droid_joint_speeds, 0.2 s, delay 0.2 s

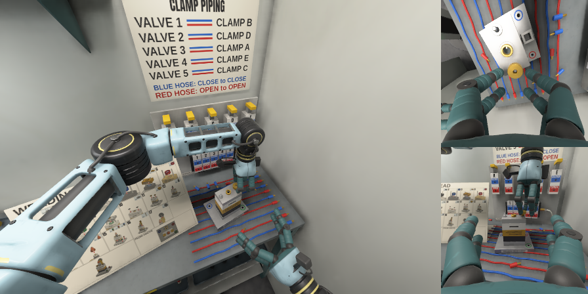R joints -38 37 -22 135 10 9 92, 357 -66 1011, 77 64 7, 64 -77 0, 112, tips 19 -66 131, 19 66 131, -19 66 131, -19 -66 131. L joints 90 10 -92 75 -89 88 80, 502 -7 1012, 0 0 -100, 96 27 0, 33, tips 18 24 131, 19 -25 131, -19 -24 131, -19 24 131. Torso joints 755. Base. Camera 138 12 1467, 77 12 -62, 16 -99 0

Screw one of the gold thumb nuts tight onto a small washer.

[0.00, 0.00, 0.00, 0.00, 0.00, 0.00, 0.00, 0.00, 0.000, 0.000, 0.000, 0.000, 0.000, 0.000, 0.000, 0.000, 0.000, 0.000, 0.000, 0.000, 0.00, 0.06, -0.02, 0.01, -0.02, 0.00, 1.77, 0.71, 0.000, 0.000, 0.000, 0.000, 0.000, 0.000, 0.000, 0.000, 0.000, 0.000, 0.000, 0.000, 0.000, 0.000, 0.000, 0.00]
